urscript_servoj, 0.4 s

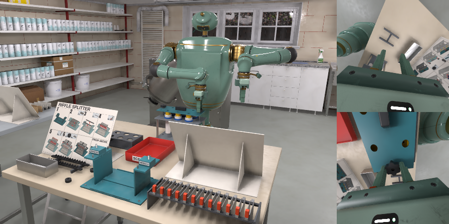R joints 73 0 -92 93 -143 109 145, 337 79 209, 0 0 -100, -100 -5 0, 36. L joints 100 74 -104 126 120 -101 11, 342 325 298, 0 0 -100, 96 30 0, 40. Torso joints 507. Base. Camera 1939 570 663, -88 -38 -27, -40 92 1
servoj([1.2797, -0.0064, -1.5988, 1.6177, -2.5005, 1.8997, 2.5377]) # right
rq_move(171) # right
servoj([1.7454, 1.2872, -1.8121, 2.2043, 2.0963, -1.7689, 0.1912]) # left
rq_move(163) # left
set_torso([0.507])
set_base([0.000, 0.000, 0.0000])

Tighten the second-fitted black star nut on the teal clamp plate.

servoj([1.2809, -0.0061, -1.5984, 1.6184, -2.4995, 1.9010, 2.5384]) # right
rq_move(143) # right
